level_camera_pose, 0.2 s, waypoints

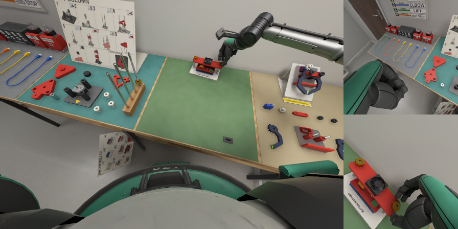R 257 368 513, 1 100 4, 5 -4 100, 32, tips 15 23 124, 24 70 125, 7 70 125, -10 41 66, -22 39 60. L -653 -10 171, 26 96 10, 67 -11 -73, 0, tips 13 -49 120, 20 -51 125, 3 -48 124, -12 -47 120, -27 -52 109. Base. Head -6 56. Camera 1313, 1 87 49, 100 -1 0
R564592378501600504505496600032t500500500i500500500m500500500r500500500l500500500 L337497293526596510567489427000t500500500i500500500m500500500r500500500l500500500 B500500500 E500500

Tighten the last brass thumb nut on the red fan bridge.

R565592379498600504444495583032 Lt505488494i500514494m502504498
